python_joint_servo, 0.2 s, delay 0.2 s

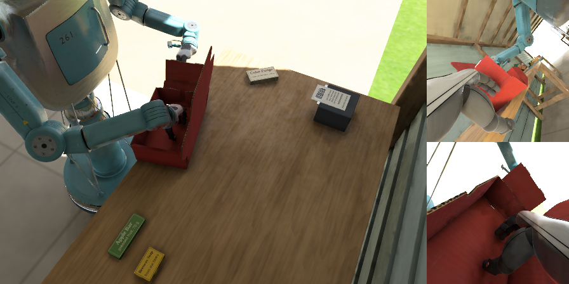R joints 42 16 -49 84 65 -71 -60, 447 -10 797, 11 3 -99, -17 98 2, 57, tips 14 12 124, 21 84 125, 4 83 125. L joints -7 21 9 91 110 -76 -100, 352 197 805, 28 -70 -66, -25 61 -75, 66, tips 15 -8 124, 21 -89 126, 4 -89 125. Torso joints 312. Base. Camera 857 -576 1689, -26 52 -81, 90 43 0
right.servo_j([0.735, 0.274, -0.861, 1.466, 1.126, -1.243, -1.055])
right.gripper.move(0.057)
right.move_thumb(0.014, 0.012, 0.124)
right.move_index(0.021, 0.084, 0.125)
right.move_middle(0.004, 0.083, 0.125)
left.servo_j([-0.129, 0.358, 0.163, 1.582, 1.925, -1.328, -1.737])
left.gripper.move(0.066)
left.move_thumb(0.015, -0.008, 0.124)
left.move_index(0.021, -0.089, 0.126)
left.move_middle(0.004, -0.089, 0.125)
torso.move(0.312)
base.move(0.000, 0.000, 0.000)

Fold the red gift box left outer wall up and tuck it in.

right.servo_j([0.727, 0.281, -0.858, 1.451, 1.134, -1.237, -1.076])
right.gripper.move(0.042)
right.move_thumb(0.015, 0.022, 0.124)
right.move_index(0.021, 0.077, 0.126)
right.move_middle(0.004, 0.074, 0.125)
left.servo_j([-0.127, 0.358, 0.161, 1.583, 1.923, -1.326, -1.734])
left.gripper.move(0.063)
left.move_index(0.021, -0.085, 0.126)
left.move_middle(0.005, -0.087, 0.125)
